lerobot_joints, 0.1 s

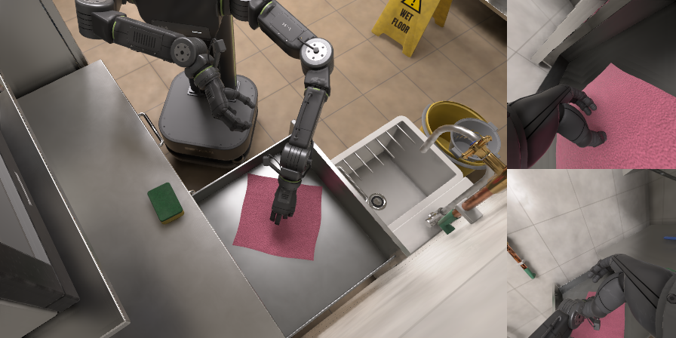R joints 116 -10 -93 66 -107 37 -61, 533 309 354, 0 86 -50, 100 0 0, 44, tips 13 11 104, 20 68 105, 5 68 105, -9 34 55, -18 33 50. L joints 93 57 -108 67 94 -39 6, 644 416 31, 0 0 -100, -100 9 0, 38, tips 13 -13 105, 20 -64 106, 5 -64 105, -8 -33 56, -18 -33 50. Torso joints 518. Camera 1042 416 1141, -42 -8 -90, -18 98 0
{"right_j1.pos": 115.6, "right_j2.pos": -10.2, "right_j3.pos": -93.3, "right_j4.pos": 66.0, "right_j5.pos": -107.1, "right_j6.pos": 37.5, "right_j7.pos": -61.1, "right_grip.pos": 54, "right_thumb_x.pos": 12.5, "right_thumb_y.pos": 11.3, "right_thumb_z.pos": 104.3, "right_index_x.pos": 19.8, "right_index_y.pos": 67.7, "right_index_z.pos": 105.1, "right_middle_x.pos": 5.2, "right_middle_y.pos": 67.7, "right_middle_z.pos": 105.2, "right_ring_x.pos": -8.6, "right_ring_y.pos": 34.1, "right_ring_z.pos": 55.2, "right_little_x.pos": -18.2, "right_little_y.pos": 32.9, "right_little_z.pos": 49.7, "left_j1.pos": 92.6, "left_j2.pos": 56.9, "left_j3.pos": -108.2, "left_j4.pos": 67.3, "left_j5.pos": 93.7, "left_j6.pos": -38.6, "left_j7.pos": 6.2, "left_grip.pos": 47, "left_thumb_x.pos": 13.0, "left_thumb_y.pos": -13.4, "left_thumb_z.pos": 104.6, "left_index_x.pos": 20.1, "left_index_y.pos": -64.3, "left_index_z.pos": 105.5, "left_middle_x.pos": 5.3, "left_middle_y.pos": -63.6, "left_middle_z.pos": 105.3, "left_ring_x.pos": -8.0, "left_ring_y.pos": -33.5, "left_ring_z.pos": 55.6, "left_little_x.pos": -18.2, "left_little_y.pos": -33.3, "left_little_z.pos": 50.1, "t1.pos": 517.6}

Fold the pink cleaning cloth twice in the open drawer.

{"right_j1.pos": 108.0, "right_j2.pos": -11.4, "right_j3.pos": -94.8, "right_j4.pos": 62.4, "right_j5.pos": -110.3, "right_j6.pos": 37.7, "right_j7.pos": -66.9, "right_grip.pos": 55, "right_thumb_x.pos": 12.7, "right_thumb_y.pos": 11.2, "right_thumb_z.pos": 104.3, "right_index_x.pos": 19.7, "right_index_y.pos": 67.9, "right_index_z.pos": 105.1, "right_middle_x.pos": 5.2, "right_middle_y.pos": 67.8, "right_middle_z.pos": 105.2, "right_ring_x.pos": -8.6, "right_ring_y.pos": 34.2, "right_ring_z.pos": 55.1, "right_little_x.pos": -18.0, "right_little_y.pos": 32.9, "right_little_z.pos": 49.6, "left_j1.pos": 93.7, "left_j2.pos": 56.9, "left_j3.pos": -108.9, "left_j4.pos": 69.0, "left_j5.pos": 91.9, "left_j6.pos": -39.1, "left_j7.pos": 9.3, "left_grip.pos": 43, "left_thumb_x.pos": 12.5, "left_thumb_y.pos": -16.0, "left_thumb_z.pos": 104.4, "left_index_x.pos": 19.7, "left_index_y.pos": -61.9, "left_index_z.pos": 105.0, "left_middle_x.pos": 5.3, "left_middle_y.pos": -62.0, "left_middle_z.pos": 105.2, "left_ring_x.pos": -8.1, "left_ring_y.pos": -33.5, "left_ring_z.pos": 54.6, "left_little_x.pos": -18.2, "left_little_y.pos": -32.3, "left_little_z.pos": 50.1, "t1.pos": 517.9}
